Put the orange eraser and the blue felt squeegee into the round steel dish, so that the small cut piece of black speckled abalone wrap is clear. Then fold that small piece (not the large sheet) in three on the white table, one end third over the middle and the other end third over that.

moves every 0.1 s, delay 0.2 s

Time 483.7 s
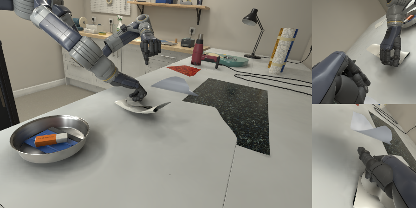C524 R479571410510599513581484557000t565596580i522565596m505568602r487564597l470556583e395496426 L493541450511590459478543588000t521456580i517454624m506456574r490460566l477461560e430550470

R497513501m500500501
R496509501
R496501501m500500503e501495499
R495495502e501492500
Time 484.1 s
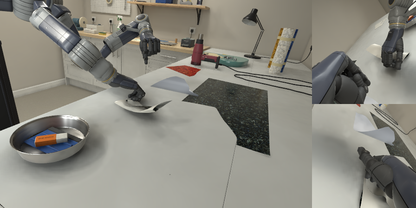C524 R478573411511599513580483557000t565596580i522565596m505567600r488563596l470556583e395497426 L493541450511590459478543588000t521456580i517454624m506456574r490460566l477461560e430550470

R493496505m500500503r499499501e497496504
R491500507
R493508505
R496513503m499501501r500500499l501500501
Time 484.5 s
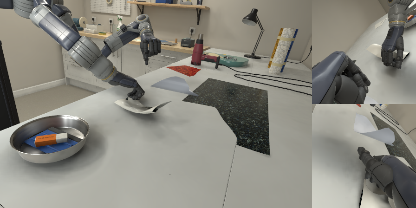C524 R477571412510599512581485557000t565596580i522565596m505567602r488563597l469556583e394495428 L493541450511590459478543588000t521456580i517454624m506456574r490460566l477461560e429550470

R497511501l501501501
hold
Rr501501500
R497508500m500500503
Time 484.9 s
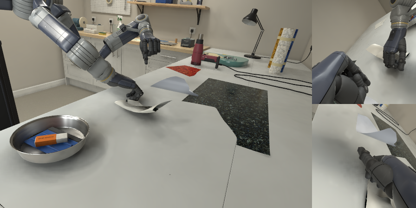C524 R477573413511599513580483557000t565596580i522565596m504568601r487562596l470556583e394497428 L493541450511590459478543588000t521456580i517454624m506456574r490460566l477461560e429550470

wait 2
R497507500m501500503r500500501l499501501
R497503501
R497498501
R498494503m500500503r499500501
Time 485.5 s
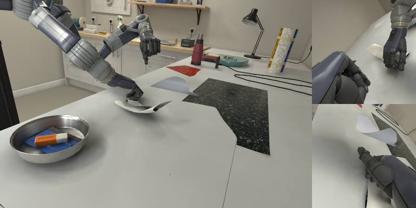C524 R477573413511599512580484557000t565596580i522565596m505568602r488563596l470557583e394496428 L493541450511590459478543588000t521456580i517454624m506456574r490460566l477461560e429550470

R499490504l500500501
R500485506500501501500
R502481508500502501500m500501500r500500499e498486503
R503478510500504500500m500500499l500499499
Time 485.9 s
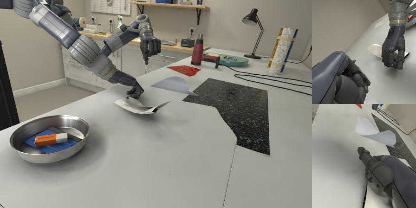C524 R477569414510599512581485557000t565596580i522565596m505567604r487563597l470557584e393494429 L493541450511590459478543588000t521456580i517454624m506456574r490460566l477461560e429550470

R503476511500506500500m500500498
R501476511500508500500m500500498
R501478510501509500500
R499487506
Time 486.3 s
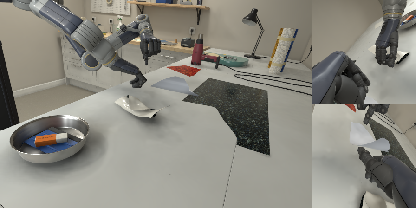C524 R479559419510599512586485550000t565596580i522565596m505568602r487563596l470556583e389488433 L493541450511590459478543588000t521456580i517454624m506456574r490460566l477461560e429550470

R499495502
hold
hold
hold
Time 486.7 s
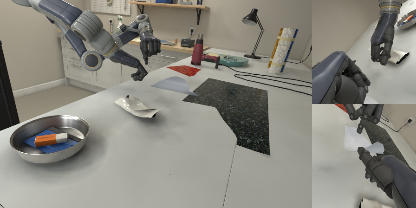C524 R479555421511599512588485545000t565596580i522565596m505568602r487563596l470556583e388486435 L493541450511590459478543588000t521456580i517454624m506456574r490460566l477461560e429550470

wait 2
Re498510502
Re498517503
R496496498i501514509m500516509r500514509l499512508e497514503 L496497500501498501500
R488484492e493506506 L488490500503493502500e494505503
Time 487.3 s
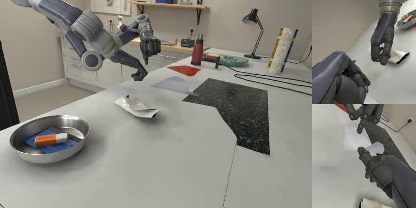C524 R479556421510599512588485546000t565596580i522565596m505568602r487563596l470556583e387490436 L493541450511590459478543588000t521456580i517454624m506456574r490460566l477461560e429550470

R480473485i501512505r499512507e490500509 L480484499505489503500e490507506
R472467479i500505501e490496508 L476480499506487503500e491506508
R469467475500502500500i500502500e490499508 L476481500506487503500e495504508
R471474473499506500500r500501500 L477481499506487504500e498502509
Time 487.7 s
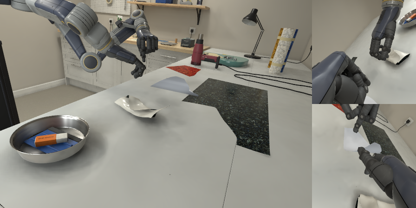C524 R473548417511599512588485546000t565596580i523579605m505583611r487577606l469568591e383491439 L488536450512593465466537587000t521456580i517454624m506456574r490460566l477461560e426552472

R472482471499510500500 L478481499506487504500e501499512
R469485466499512501500 L478481500506487504500e504496520
R466485462499513501500e493507504 L478481500506488504500e506494531
R465485460499513500500e496513503 L479482499505489503500e507489538
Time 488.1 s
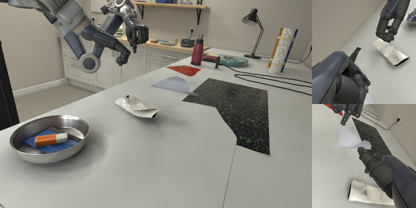C524 R460537405513599510592485536000t565596580i523581605m505583611r487578606l469568591e378488443 L478528451514596477447527581000t521456580i517454624m506456574r490460566l477461560e426552478

R466486461499513500500e499504501 L482486499504490503500e506488535
R466486461499513501500e502495499 L490493500e503492520
R465486460498513501500e505494496 L496498499501499501500
R466485459498514500500e507492494
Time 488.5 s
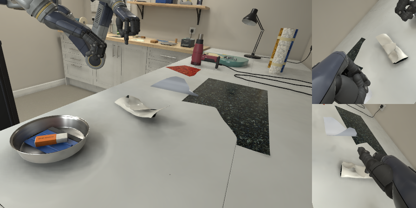C524 R445531388514599506597485517000t565596580i523581605m505583611r487578606l469568591e377490444 L470522452513598487434518573000t521456580i517454624m506456574r490460566l477461560e429548491

R467486461499513500500e511495493 L499499499500500500500
R468487464499512500500e515500488
R474489471499510500500 L499499500
R485494484
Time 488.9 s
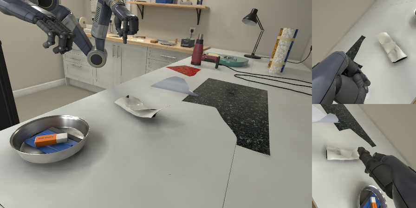C524 R430524371515599501599485497000t565596580i523581605m505583611r487578606l469568591e381488441 L470522452512598487434517573000t521456580i517454624m506456574r490460566l477461560e429548491

R495498495500501501500
hold
hold
hold
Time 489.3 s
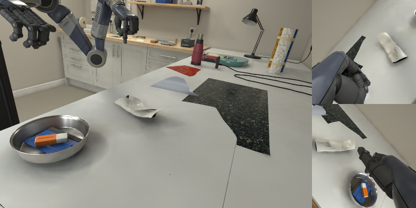C524 R425522366515599499598485490000t565596580i523581605m505583611r487578606l469568591e383488439 L470522452512598487434517573000t521456580i517454624m506456574r490460566l477461560e429548491

hold
hold
hold
hold
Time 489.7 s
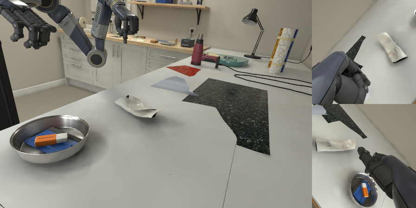C524 R425522366515599499598485491000t565596580i523581605m505583611r487578606l469568591e383488439 L470522452512598487434518573000t521456580i517454624m506456574r490460566l477461560e429548491

hold
hold
hold
hold
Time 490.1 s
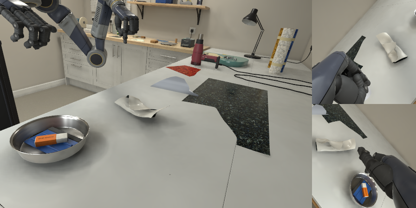C524 R425522366515599499598485491000t565596580i523581605m505583611r487578606l469568591e383488439 L470522452512598487434518573000t521456580i517454624m506456574r490460566l477461560e429548491

done
